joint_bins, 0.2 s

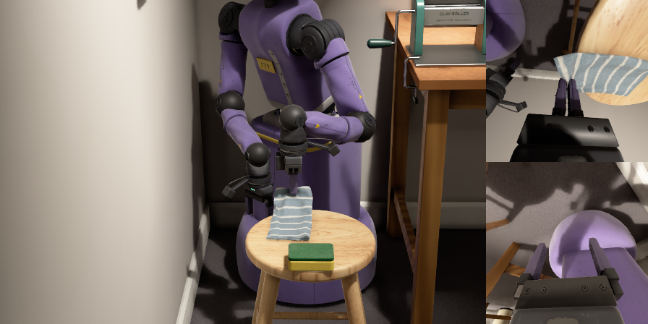R joints 41 -6 -76 66 18 -78 71, 272 86 331, -1 0 -100, 0 -100 0, 68. L joints 18 35 8 118 38 -113 145, 338 285 497, 2 2 -100, 71 71 3, 3. Torso joints 25. Camera 1545 1502 1302, -60 -70 -39, -75 66 -3

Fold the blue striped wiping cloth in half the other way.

128 128 128 128 128 128 128 255 144 143 124 114 152 121 131 0 128
